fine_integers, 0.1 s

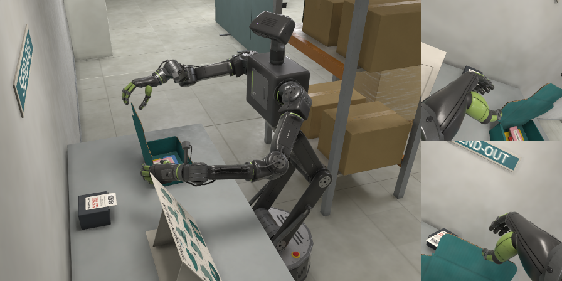R 662 -11 347, 53 26 -81, 84 -1 54, 47, tips 15 16 124, 21 78 126, 4 78 126, -13 78 122, -28 80 110. L 655 237 209, 7 -94 -33, -100 -7 0, 52, tips 15 -13 124, 21 -80 126, 4 -80 125, -12 -82 121, -27 -83 109. Base. Camera 905 1532 1119, -30 -80 -53, -94 35 -1
66244,-1147,34701,19113,20418,8480,4654,1490,1643,12420,2089,7785,12569,413,7808,12557,-1261,7813,12183,-2761,7950,10968,65513,23678,20860,15207,-14079,10701,5199,1511,-1328,12442,2060,-8042,12565,432,-8013,12542,-1200,-8156,12117,-2730,-8299,10892,0,0,0

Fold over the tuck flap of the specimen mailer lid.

66158,-1112,34173,19116,20418,8487,4670,1475,1636,12481,2089,7782,12570,411,7746,12556,-1253,7804,12171,-2756,7967,10967,65519,23679,20851,15207,-14077,10700,5212,1523,-1300,12444,2055,-8036,12567,429,-8068,12537,-1203,-8136,12115,-2738,-8329,10892,4,-6,-2
